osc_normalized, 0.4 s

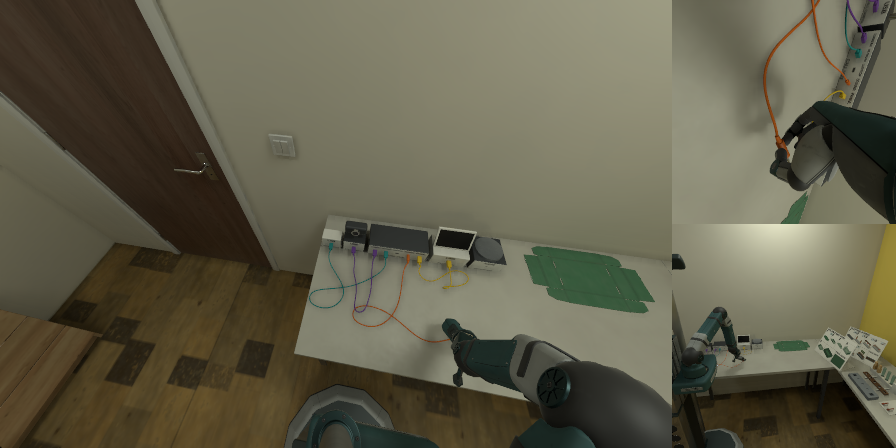R 317 466 50, 72 13 -68, -52 75 -41, 2, tips 18 34 106, 18 57 108, 6 44 66. Base. Head 100 54. Camera -73 245 877, -10 58 -81, 98 17 0

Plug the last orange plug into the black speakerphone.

[-0.136, 0.202, 0.047, -0.269, -0.290, 0.640, 1.00, 0.005, 0.013, -0.006, 0.005, -0.013, -0.006, 0.000, 0.006, -0.012, 0.000, 0.000, 0.000, 0.000, 0.000]
